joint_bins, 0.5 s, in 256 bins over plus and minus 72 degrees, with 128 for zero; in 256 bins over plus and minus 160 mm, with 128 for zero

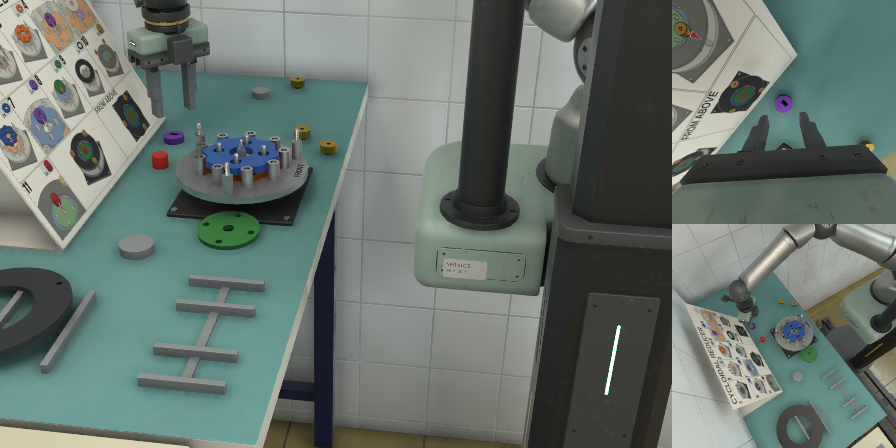R joints -44 65 49 69 -48 67 49, 272 609 63, -1 -1 -100, 72 -70 0, 44. Torso joints 532. Camera -1028 182 614, 86 12 -49, 14 -99 1

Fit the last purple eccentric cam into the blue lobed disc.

127 131 127 125 127 128 123 101 128
